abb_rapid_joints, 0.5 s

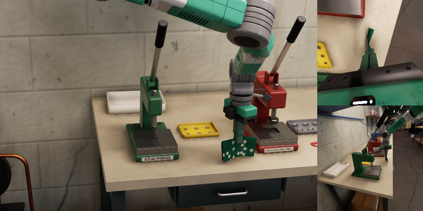R joints 13 74 -124 83 75 -55 62, 422 221 73, 0 0 -100, 29 -96 0, 2. Torso joints 406. Base. Camera -111 -1199 771, 18 91 -37, 98 -19 1
MoveAbsJ [13.0,74.0,-124.1,82.7,75.4,-55.2,62.2], vmax, fine, tool0;
g_MoveTo 2.0;
Set_torso [405.7];
Set_base [0.0,0.0,0.0];

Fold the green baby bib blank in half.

MoveAbsJ [4.8,69.9,-122.6,75.6,75.2,-54.8,64.4], vmax, fine, tool0;
g_MoveTo 2.8;
Set_torso [404.5];
